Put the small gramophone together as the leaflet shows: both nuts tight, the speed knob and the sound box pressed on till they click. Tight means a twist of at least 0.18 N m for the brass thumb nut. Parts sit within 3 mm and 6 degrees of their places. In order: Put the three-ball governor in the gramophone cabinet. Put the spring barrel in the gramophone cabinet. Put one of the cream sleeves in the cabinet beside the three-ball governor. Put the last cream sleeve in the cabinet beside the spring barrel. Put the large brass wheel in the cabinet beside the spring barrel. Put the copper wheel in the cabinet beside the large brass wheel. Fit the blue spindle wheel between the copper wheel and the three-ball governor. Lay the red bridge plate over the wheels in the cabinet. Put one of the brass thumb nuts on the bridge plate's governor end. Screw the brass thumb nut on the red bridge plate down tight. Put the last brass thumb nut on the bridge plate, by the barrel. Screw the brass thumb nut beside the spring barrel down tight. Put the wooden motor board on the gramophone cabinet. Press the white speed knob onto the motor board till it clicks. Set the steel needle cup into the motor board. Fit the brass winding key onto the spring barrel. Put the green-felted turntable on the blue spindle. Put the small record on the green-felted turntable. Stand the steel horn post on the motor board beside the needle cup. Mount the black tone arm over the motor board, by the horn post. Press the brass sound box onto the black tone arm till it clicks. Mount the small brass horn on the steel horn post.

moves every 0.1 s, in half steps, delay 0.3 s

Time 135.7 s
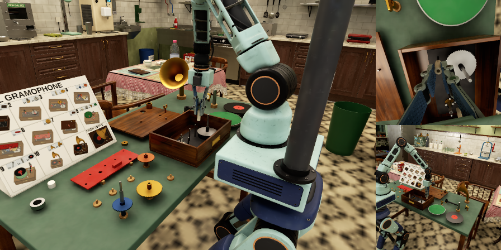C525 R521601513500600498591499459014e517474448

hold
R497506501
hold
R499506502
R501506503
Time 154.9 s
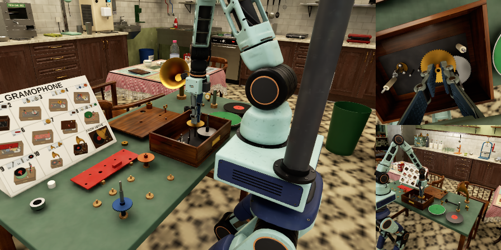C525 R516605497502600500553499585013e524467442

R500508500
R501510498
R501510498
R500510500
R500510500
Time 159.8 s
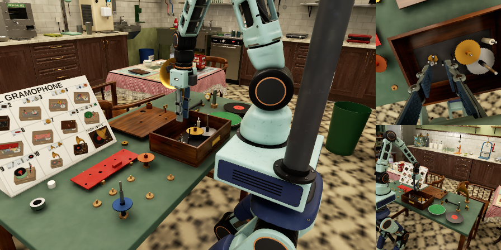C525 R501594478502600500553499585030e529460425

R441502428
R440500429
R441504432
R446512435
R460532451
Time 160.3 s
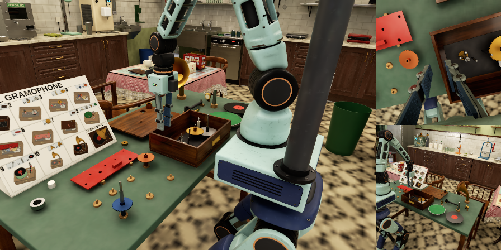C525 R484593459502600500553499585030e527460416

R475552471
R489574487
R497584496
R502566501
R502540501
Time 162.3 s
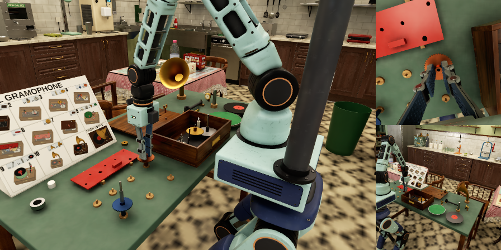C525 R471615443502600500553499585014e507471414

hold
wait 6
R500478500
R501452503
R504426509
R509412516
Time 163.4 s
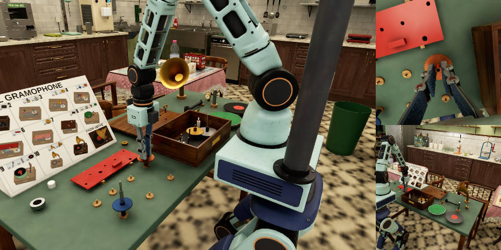C525 R471615443502600500553499585013e507471415

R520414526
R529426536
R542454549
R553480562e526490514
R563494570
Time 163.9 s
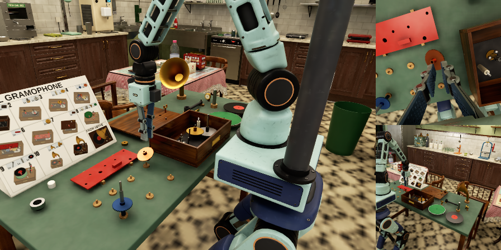C525 R473595446501600500553500585015e522462412

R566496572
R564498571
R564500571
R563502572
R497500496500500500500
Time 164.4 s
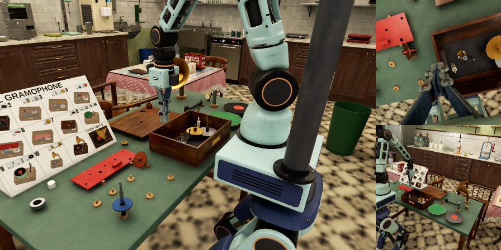C525 R488589463501600499553500585000e532458417

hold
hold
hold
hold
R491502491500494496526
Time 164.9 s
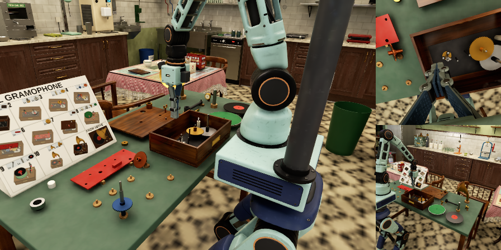C525 R495588470501600499553500585000e533458420

R483504484502488492500
R475506475503480486500
R471506469502476483500
R470504468505476482500
R470504468505474482500
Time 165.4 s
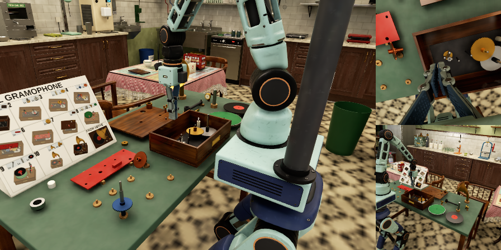C525 R493589469504600500549498587008e531459420

R470506468503474481500
R469508470502474483500
R469508470502474483500
R471508469503476481500
R471508469503476481500
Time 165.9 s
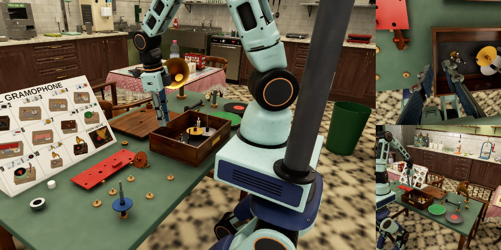C525 R485590460521598507526488596026e521463414

R470506471504474484500
R469506470504474484500e465526468
R470506468502474483500
R470506468503474481500
R470506471503476481500
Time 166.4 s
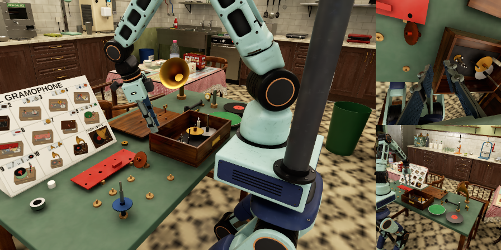C525 R476592452534592517499483599026e510469408

R470506468503476481500
R470506468502474483500
R470506471504474484500
R470506471504476484500
R471510473503474481500
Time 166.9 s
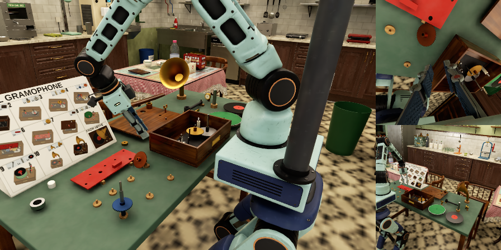C525 R468594443545585529472483594026e500478400

R476516478503474481500
R482528486504476484500
R488540489504474484500
R492548494503474481500
R492548498503474481500
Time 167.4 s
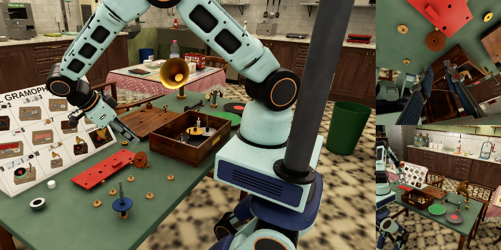C525 R460597435550575543447487584026e492487393

R494548499502474483500
R495548497503476486500
R495536497503482490500
R496522498502488492500e494524481
R500510500
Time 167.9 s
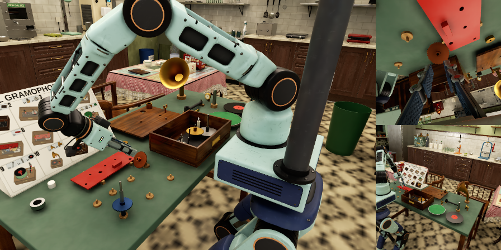C525 R458609433550565558427496568026e485501387

R500504500500498500500
hold
hold
hold
R503502504
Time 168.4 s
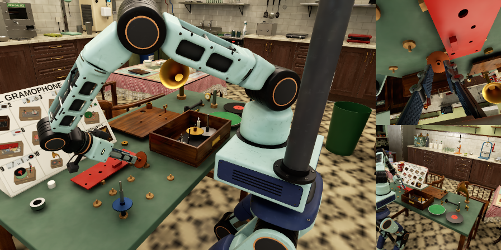C525 R457615433548561564420499560026e483507384

R505504507
R507506508501502498500
R508506506
R506506506501500498500
R505504507
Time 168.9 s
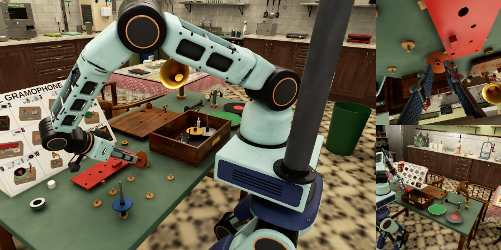C525 R458616434548561564420499560026e483507384

R505506507
R507506508503502499500
R507506508
R505508507
R505508507
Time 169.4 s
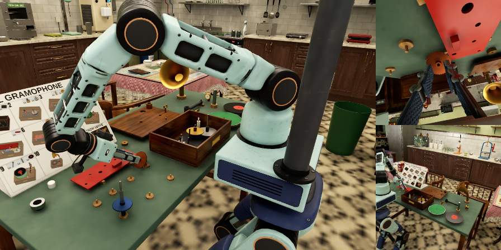C525 R459617436549560564421500561026e482508384

R505506507
R505506507
R506506506
R506506506
R505506507
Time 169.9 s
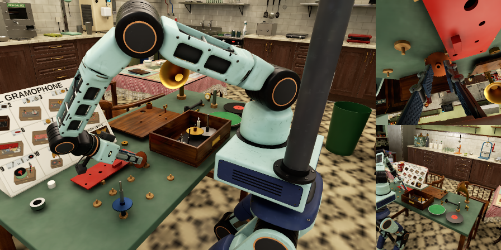C525 R461619438549559564421499561026e481509385

R505506507
R503504506
hold
R500500500
hold
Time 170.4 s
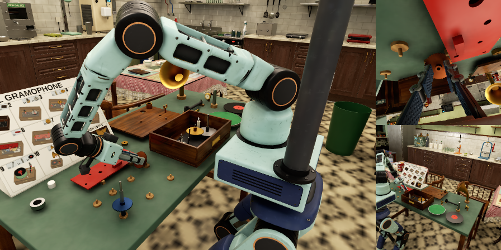C525 R462621439549559564421499561026e481510385

hold
R500500500500500500484
hold
hold
hold
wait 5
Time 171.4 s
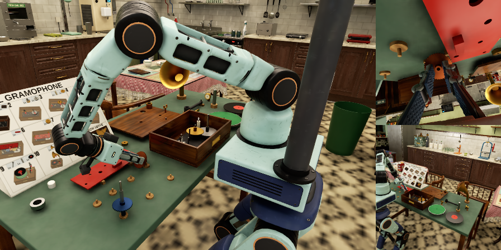C525 R463621440549559564421499561015e481510385

R500500500500500500496
R500500500500500500504
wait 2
R500496500
R500492500
R501488498
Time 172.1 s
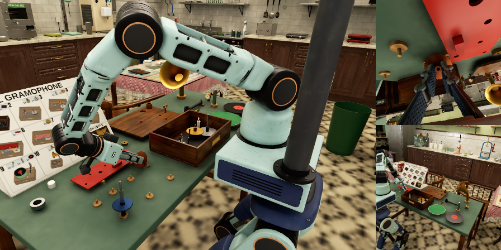C525 R463621440549559564421499561014e481510385

R501484498
R500482500
R500482500
R500482500
R500482500
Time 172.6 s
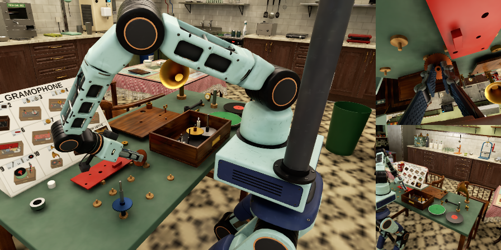C525 R463618439549559564421499561014e482508385

R499486502
R500492500
R500496500
hold
hold
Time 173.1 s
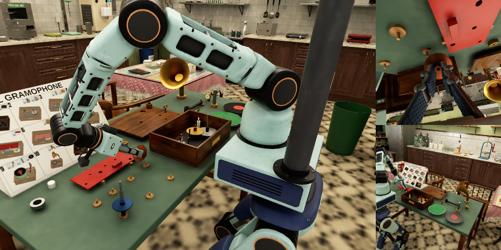C525 R463614440549559564421499561014e483504386

hold
R503492499498506504500
R504480500498512508500
R507468504498516512500
R509462505497520514500
R510458503497522514500
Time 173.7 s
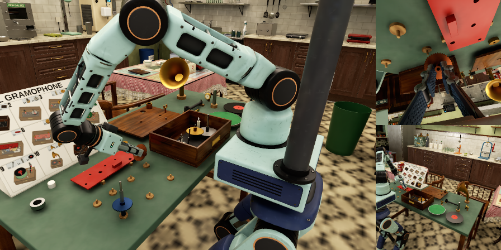C525 R463612440550560562423498564014e484503386

R509456505499524515500
R509458505499524515500
R512458504498524517500
R511458506498522517500
R511460506496522516500
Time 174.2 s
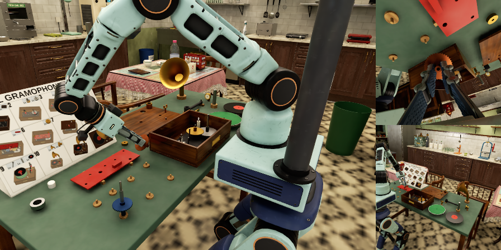C525 R465601441552569550438490578014e489492392

R511464508497522514500
R514472512497522514500
R518480521499524515500
R526488528498524517500e529472518
R530494532496522516500
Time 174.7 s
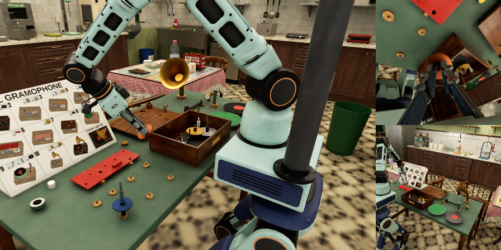C525 R468591443549579537458484589014e498480398

R534498534496522516500
R536500535498522517500
R536498535499522515500
R536498535499522515500
R535500537498524517500
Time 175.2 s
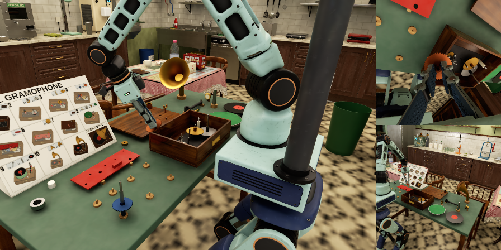C525 R476589451543587524482482597014e506472404

R535498537498524517500
R535498537496522516500
R533498536496520516500
R535498537499522515500
R533498536499522515500
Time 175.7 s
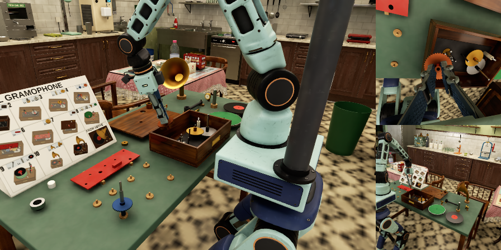C525 R486588461532594514507483598014e516465411

R533498536498522517500
R535498537498522517500
R533498536498524517500
R530500537496522516500
R532502538497522514500
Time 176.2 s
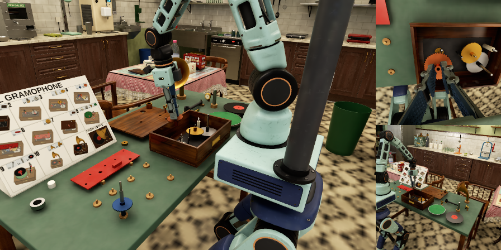C525 R495588472519598506529489595014e525461418

R534504538499522515500
R535510537499520515500
R533522536
R530532532
R518530521
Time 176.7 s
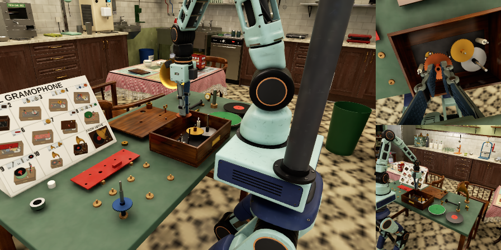C525 R505589482504600500550498587014e532459424

R508522506
R502512501500502500500
hold
hold
hold
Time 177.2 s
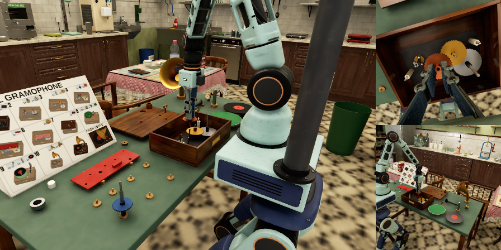C525 R510596488502600500552499585014e529462431

R499500497
R500500496501500503500
R500502496
R501502498
R500502500
R500502500
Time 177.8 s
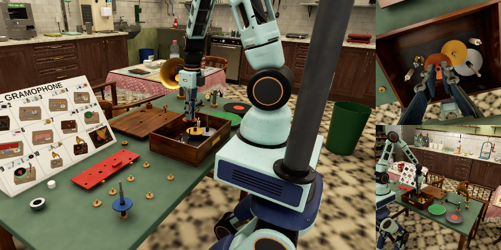C525 R510596487501600500553499585014e529462432

R500504500e492502498
R500504500
R500504500
hold
R501502498
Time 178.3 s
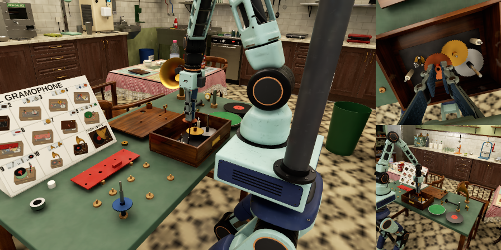C525 R510597487501600500553499585014e528462432

R501502498
R500504500
hold
R500500500
hold
